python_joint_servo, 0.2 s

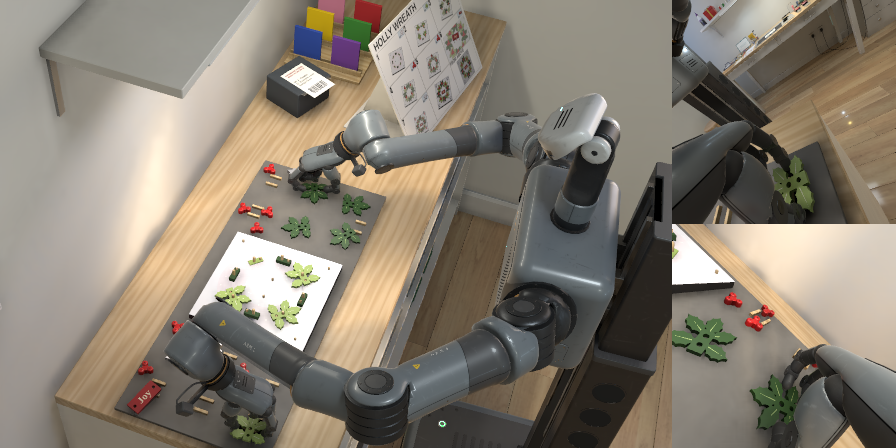R joints 13 59 -23 119 38 -67 38, 565 -277 10, 0 0 -100, 100 9 0, 23, tips 17 19 108, 26 73 109, 6 44 72, -13 41 64. L joints 76 69 -85 84 120 -104 -141, 504 351 26, 0 0 -100, 98 18 0, 25, tips 17 -17 124, 26 -72 125, 6 -44 74, -13 -40 66. Torso joints 556. Base. Camera 241 1154 1486, 12 -67 -73, -96 -26 7
right.servo_j([0.231, 1.027, -0.402, 2.078, 0.661, -1.178, 0.672])
right.gripper.move(0.023)
right.move_thumb(0.017, 0.019, 0.108)
right.move_index(0.026, 0.073, 0.109)
right.move_middle(0.006, 0.044, 0.072)
right.move_ring(-0.013, 0.041, 0.064)
left.servo_j([1.331, 1.207, -1.489, 1.458, 2.102, -1.809, -2.465])
left.gripper.move(0.025)
left.move_thumb(0.017, -0.017, 0.124)
left.move_index(0.026, -0.072, 0.125)
left.move_middle(0.006, -0.044, 0.074)
left.move_ring(-0.013, -0.040, 0.066)
torso.move(0.556)
base.move(0.000, 0.000, 0.000)

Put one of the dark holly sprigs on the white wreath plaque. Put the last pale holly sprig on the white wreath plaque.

right.gripper.move(0.008)
right.move_thumb(0.018, 0.025, 0.106)
right.move_index(0.026, 0.066, 0.107)
right.move_middle(0.006, 0.044, 0.070)
right.move_ring(-0.013, 0.041, 0.061)
left.gripper.move(0.008)
left.move_thumb(0.018, -0.028, 0.122)
left.move_index(0.025, -0.063, 0.123)
left.move_middle(0.006, -0.044, 0.072)
left.move_ring(-0.013, -0.040, 0.064)
